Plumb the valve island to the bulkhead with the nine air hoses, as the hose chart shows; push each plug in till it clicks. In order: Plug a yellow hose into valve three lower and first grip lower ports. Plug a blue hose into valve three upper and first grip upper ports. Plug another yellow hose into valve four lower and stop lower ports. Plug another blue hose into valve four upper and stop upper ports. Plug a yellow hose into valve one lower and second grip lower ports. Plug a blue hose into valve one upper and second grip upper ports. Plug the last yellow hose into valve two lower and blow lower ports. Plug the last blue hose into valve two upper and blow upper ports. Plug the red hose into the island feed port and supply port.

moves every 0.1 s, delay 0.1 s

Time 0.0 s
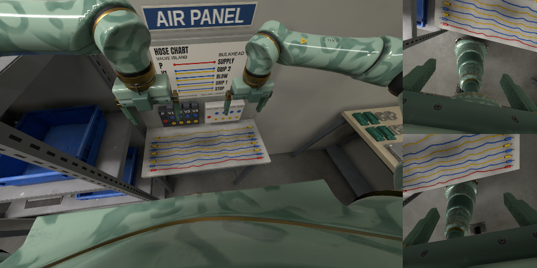C557 R536592334500600500599500511110e603536307 L467577311500600499599500512110e397517293

hold
B502498500
B506494500
R501500501 L501500501 B511488499
B516483499
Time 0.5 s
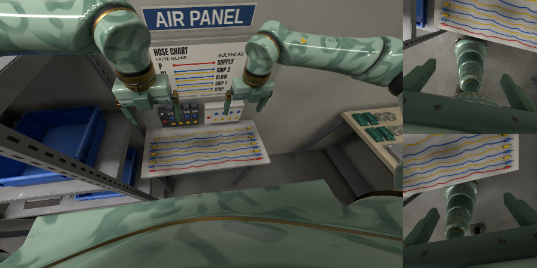C557 R537591334500600501599500511110e603536307 L467576312500600499599500512110e397517294

B520480499
B522477499
B523476499
B522477498
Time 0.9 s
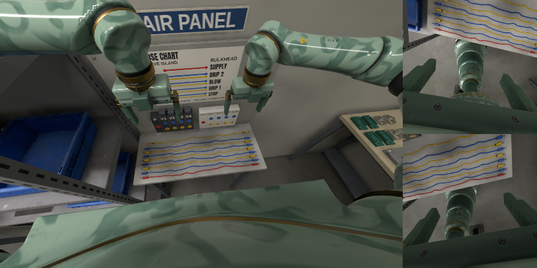C557 R536592334500600500599500511110e602536305 L467577311500600499599500512110e396517292

B520479498
B516483499
B511488500
B506494500
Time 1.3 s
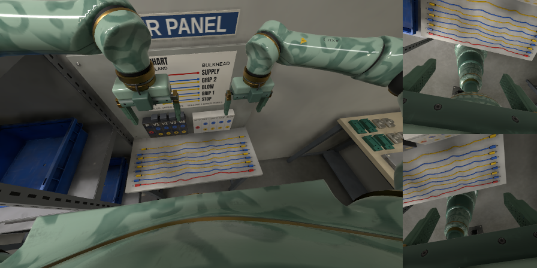C557 R536592334500600500599500511110e602536305 L467577311500600499599501512110e396517292

hold
hold
hold
hold
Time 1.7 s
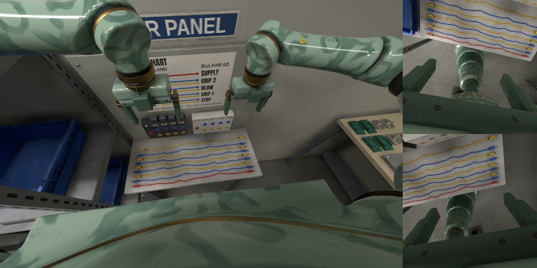C557 R537591334500600500599500511110e604536307 L467577312500600499599500512110e398517294

R501501500498505503460 L508501501496495498460
R500502499496511507460 L515502499492489496460
R500503499494517510460 L522503499488484495460
R501504498491522513461 L528503499484480494460
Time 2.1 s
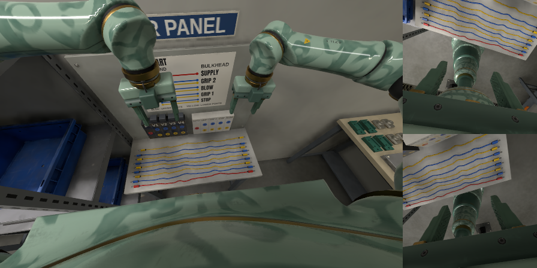C557 R536592334493600497600507499070e605538305 L471577311504599491597498523070e399520295

R502505499489526515500 L533504500480476493460
R501505500488528515500 L536504500478473492500
R500504500487529514500 L535503501477472492500
R500504500486529513500 L532502501476473491500
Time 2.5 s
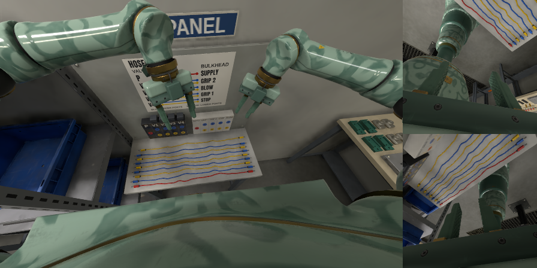C557 R536594334468594488587525457031e611546299 L486579311522591465581502558056e407530300

R500504501486528513500 L529502502476474490500
R500503502486527512500 L527501504475474490500
R500503503485527512500 L525500506474474491500
R500503504484527512500 L523500507474474491500
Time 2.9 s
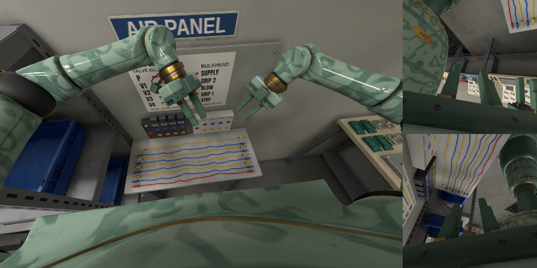C557 R537596335445583488555525420031e617552291 L499579313551569449554521582030e411545302

R500503504483527511500 L521500508474475491500
R500503505482527510500 L519500510473476491500
R499503506482527511500 L517500511473476491500
R500504507481526511500 L515500512472476491500
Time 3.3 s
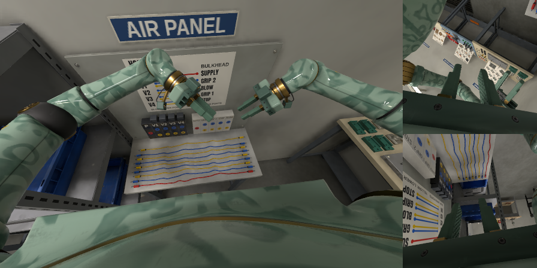C557 R537598337428569494513506401031e621556284 L508580317577540450527551582030e412561298

R500504507480525511500 L513501513471477492500
R500504507480525511500 L511502515471478492500
R501504508480525511500 L509502516471479491500
R501504509479525511500 L508502515470480491500
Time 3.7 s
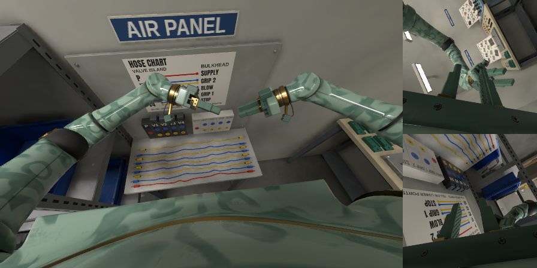C557 R537600341417555506476474406031e623559279 L514580324594511468510581558030e412576290

R501504509479525511500 L506503515470481491500
R501504509479524512500 L503503516470481491500
R501504510479523513500 L500504516470482491500
R502505510478523513500 L498505516470483490500
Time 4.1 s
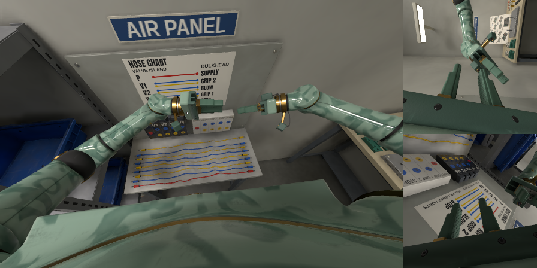C557 R538602345413544522454440434031e624561275 L516582331599490496511598517030e413588281

R503506510478524514500 L496506516469483489500
R503506510478524514500 L494507516469483488500
R504506510478523515500 L491508515469484487500
R505506510478523516500 L489509513469485486500
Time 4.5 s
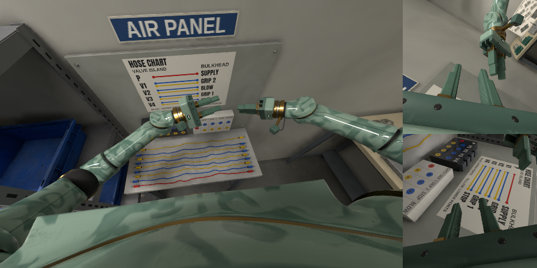C557 R539604350415535540454414477031e625564272 L514585338594480528528593475030e414597271

R505507510479523516500 L487510513470485486500
R506507510480523516500 L485511512470485486500
R507508509480523516500 L482512510470485485500
R507508509480523515500 L480513509471485485500
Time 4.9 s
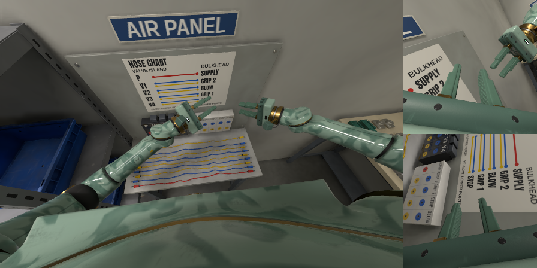C557 R542608355424530558478405520031e625566269 L508590344580482557554564446030e415602262

R509508508481523515500 L478514508472486485500
R510508508482523515500 L477516506472486485500
R511510506482523515500 L475517504472486485500
R512509505483524515500 L474517503473487486500
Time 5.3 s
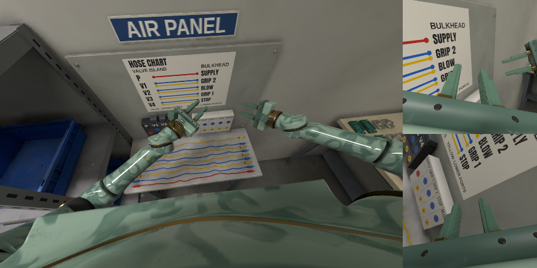C557 R546612359440533573513414549031e624568268 L499598347562496578577523440030e415605254

R512510505484524514500 L473517501473487487500e494501491
R512510505484524513500 L471518500473487488500
R513510504484525513500 L470519499474487489500
R514510503486525513500 L469519497475487489500
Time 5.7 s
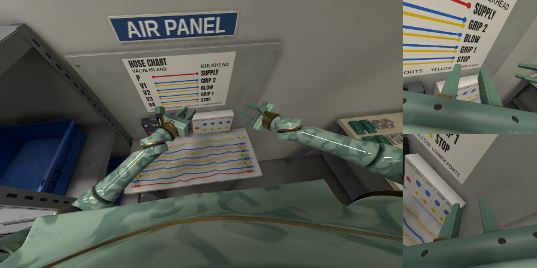C557 R552616361461542582551435557031e623571267 L486606348547520586588483456030e412606249

R513510501487525513500 L468519495476486490500
R513510500487525513500 L468518494477486492500
R514510500488526513500 L467518493478486493500e500501495
R514510500489526513500 L466519492479485494500e501501496
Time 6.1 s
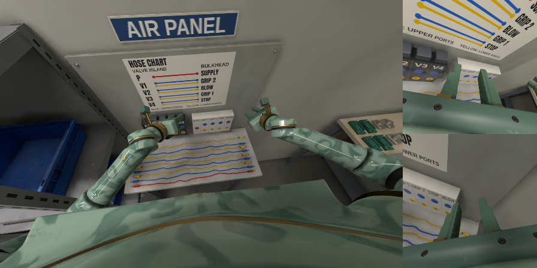C557 R558621361483553583582460542031e619578266 L472614346534545582590459485030e412607245

R513510498490526513500 L465519492479483495500e504502496
R513510498490527512500 L465518491480483495500
R513510498491528512500 L464517490481482496500
R512510497492529512500 L462518490481480497500
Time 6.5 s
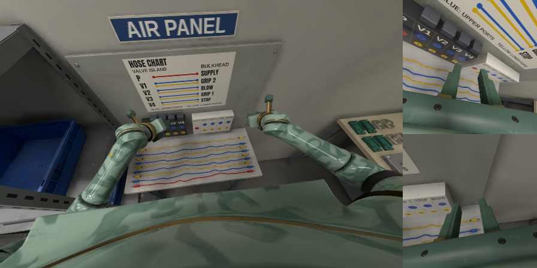C557 R564626360504564576598484509031e612586266 L456623342520567571585452522030e412608243

R511510497493529512500 L461518489482478498500
R510511496493530512500 L461518489483477499500
R509511496493532512500 L460517489483475501500
R507510496493534511500 L458516490484472502500e519503511
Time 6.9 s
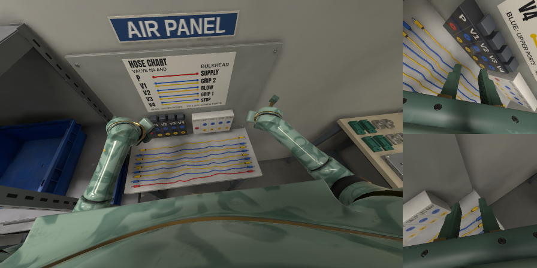C557 R568631358522575562594502465031e600597265 L439631337501584554569461561030e418609242

R505510496493535510500 L458515491485471504500e520501515
R502511495493535510500 L458514492485470505500e522500519
R498510495493535509500 L459511494486469506500
R496510495492535508500e448504518 L461508496487469507500
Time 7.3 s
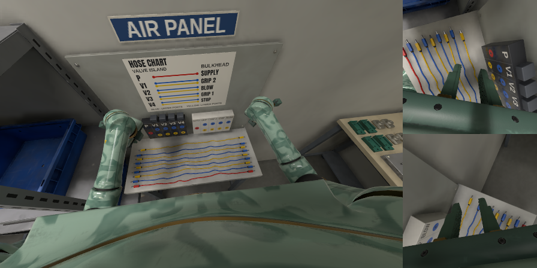C557 R570636356535586538562509422031e580605269 L420638333478594528536481591030e426610248

R494508494492532506500e453498519 L467504500489471507500
R494506494492527504500e459494518 L473501504491475506500
R495503495494520503500e470494514 L481498505494481504500
R496501496496514501500e481495510 L489497505497488503500
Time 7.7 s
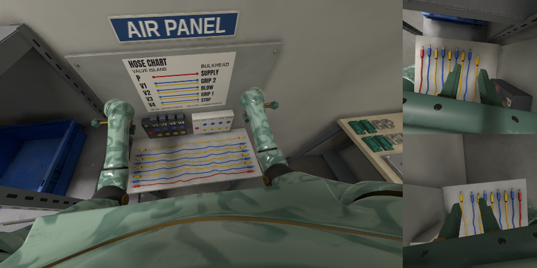C557 R568639353537592510521503402031e560605277 L407640333465594500497498600030e433606261

R498500497498507500500 L495498503499494502500
hold
R500499500500500500500 L500499500
hold
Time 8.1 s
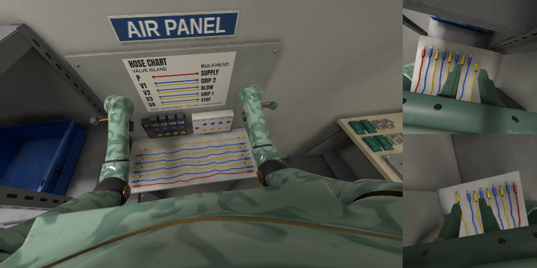C557 R567640353537593504511500401031e554604279 L405640334463593495488500599030e434603266

R500500500
R500503500 L500503500
R500509499e500509500 L500508500e499509500
R501515499e499517500 L500514500e500517501
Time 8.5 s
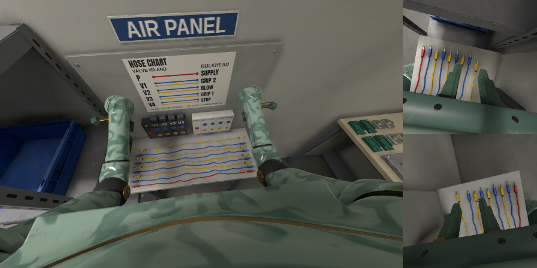C557 R567640353537593504511500401031e555604279 L405640334463593496488500599030e434603266

R501520500e499521500 L500520500e501521500
R500523501e501521500 L500524500e499521499
R500525500e502521500 L500525499e498521499
R500522499e501521500 L500522499e500520500
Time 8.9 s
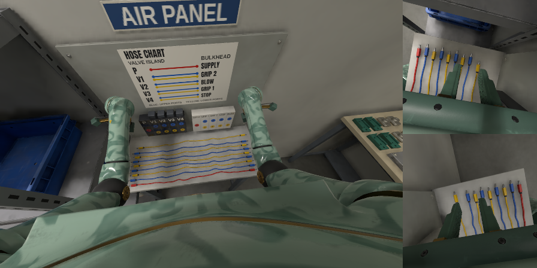C557 R567641352537593504512500401031e555603279 L405641333463593496488500599030e434603266

R500519499e500520500 L500520500e501520501
R500519499e500520500 L500519500e500520501
R500519500e499520501 L500518500e500520501
R500518500e499520501 L500519499e500521501
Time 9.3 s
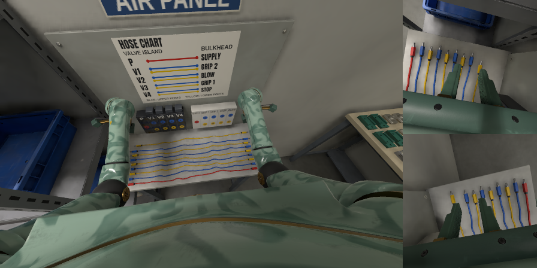C557 R567642351537593504512500401031e555603278 L405642333463593496489500599030e434603265

R500519500e500521501 L500519499e501521501
R500520499e499521500 L500519500e501521501
R500519499e499521500 L501519500e500520501
R500519500e500520501 L500519500e500520501
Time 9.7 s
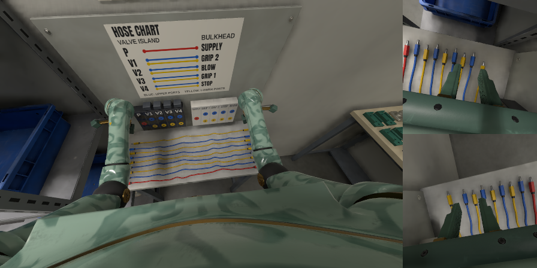C557 R567642351537593504512500401031e555604277 L405641332463593496489500599030e434603264

R500519500e500520501 L500519499e500520501
R500518500e499520501 L500519500e501520501
R500518499e498520501 L500518500e501520501
R500515499e498520501 L500515500e502520502
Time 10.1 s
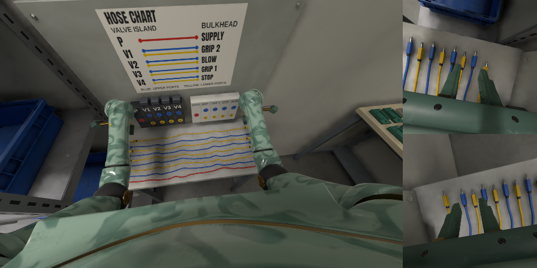C557 R567642349537593504512500401031e555604276 L405642331463593496489500599030e434604263

R500511500e497519502 L500510499e503519502
Re497511502 L500505499e502511502
L500501500
hold
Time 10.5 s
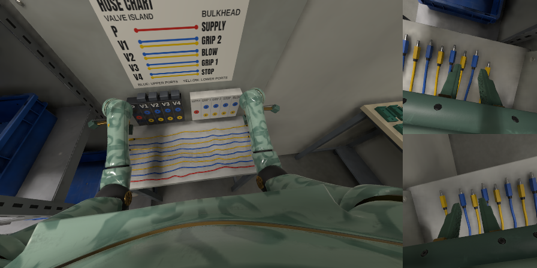C557 R567639348537593505512500401031e554605275 L405639329463593496489500599030e436605262

hold
hold
R501504508502500500490 L500505506502503501495
R501508518505500501500 L500510513504506501500
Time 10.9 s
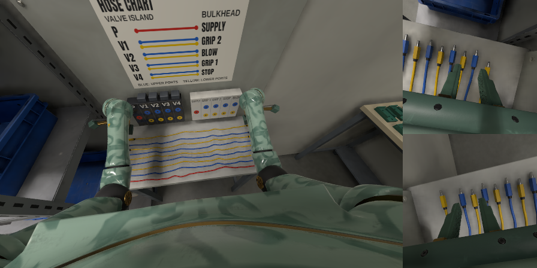C557 R567640349537593505512501401031e554605275 L405640330463593496489499599030e436605262

R501512528508500501500 L499513518506509500500
R502514533510499501500 L499515522508511500500
R503512529509499501500 L500515521506509500500
R503509521506500501500 L500511516504505500500
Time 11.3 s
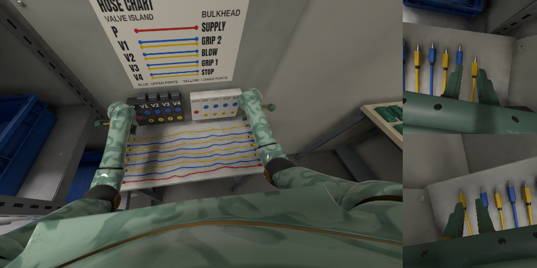C557 R568645361536592515512512401021e560603280 L405646338462592510503491600025e428605261

R501505511 L500506509
R500501504
hold
hold
